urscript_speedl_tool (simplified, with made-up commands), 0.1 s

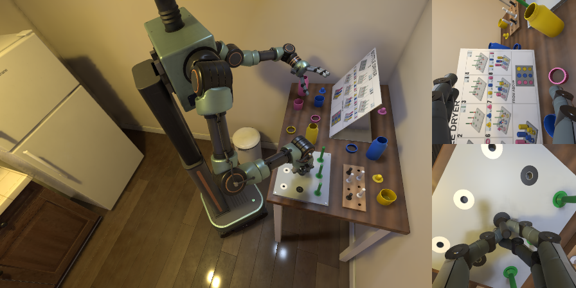R 203 933 510, 13 99 12, 95 -15 26, 0, tips 0 -8 144, 12 11 147, -12 -2 143. L 352 778 919, 49 44 -76, -46 86 20, 126, tips 0 75 145, 12 -74 147, -12 -74 147. Base. Camera 994, -18 77 61, 97 23 0

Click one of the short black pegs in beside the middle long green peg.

right: speedl(in_tool([-0.001, -0.003, 0.013, 0.00, 0.00, 0.00]), a=5)
right: rq_move(255)
right: set_thumb([0.000, 0.000, 0.000])
right: set_index([0.000, 0.000, 0.000])
right: set_middle([0.000, 0.000, 0.000])
left: speedl(in_tool([0.000, 0.000, 0.000, 0.00, 0.00, 0.00]), a=5)
left: rq_move(0)
left: set_thumb([0.000, 0.000, 0.000])
left: set_index([0.000, 0.000, 0.000])
left: set_middle([0.000, 0.000, 0.000])
set_base([0.000, 0.000, 0.00])
